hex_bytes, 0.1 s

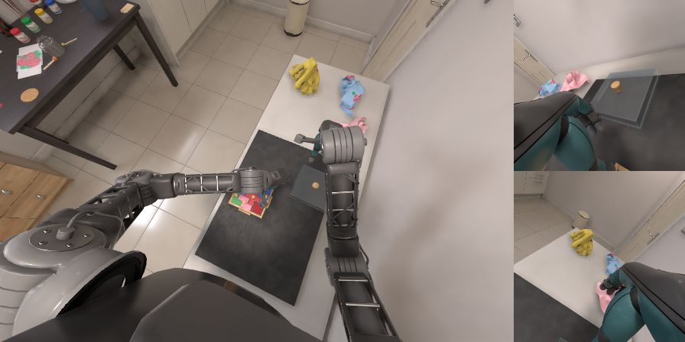R 201 514 260, 0 100 0, 41 0 91, 96, tips 15 -12 123, 21 106 124, 4 106 125, -13 107 122. L 91 720 175, 5 100 2, -89 5 -45, 48, tips 15 -15 125, 24 -78 126, 7 -78 126, -10 -40 66. Camera 825, 0 95 31, 100 0 0

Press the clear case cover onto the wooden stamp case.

80080080080080080000080080080080080080080080080080080080086F75A8097F2808728800800800800800800800800800800800800800
